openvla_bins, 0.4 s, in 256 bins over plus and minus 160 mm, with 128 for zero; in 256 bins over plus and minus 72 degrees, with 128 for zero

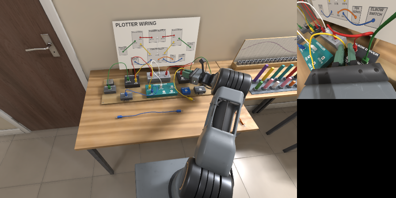R 228 -161 897, -76 -35 54, 63 -61 48, 11. Base. Head -7 52. Camera 693, 0 -62 -78

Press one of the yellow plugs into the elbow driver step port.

128 130 131 128 128 128 0 128 128 128 128 128
